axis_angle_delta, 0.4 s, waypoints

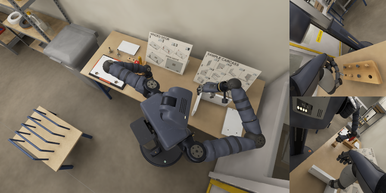R 384 28 306, 0 1 -100, -60 80 0, 68, tips 15 6 125, 21 88 125, 4 88 125, -13 89 122, -28 91 109. L 147 348 91, 24 -15 -96, 48 88 -2, 0, tips 17 -36 106, 19 -53 108, 7 -45 63, -10 -42 56, -22 -42 51. Base. Camera -95 -177 1282, 11 40 -91, 86 -50 -11

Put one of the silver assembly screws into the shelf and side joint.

right position: 0.0 0.0 0.1; gripper: 6.8; thumb: 0.0 0.0 0.0; index: 0.0 0.0 0.0; middle: 0.0 0.0 0.0; little: 0.0 0.0 0.0
left position: 0.8 -0.6 1.7; rotation: 0.50 0.79 0.35 0.3; gripper: 0.0; thumb: 0.1 -0.4 -0.2; index: 0.1 0.4 -0.2; middle: 0.0 0.0 0.0; ring: 0.0 0.0 0.0; little: 0.0 0.0 0.0
base: 0.0 0.0 0.0
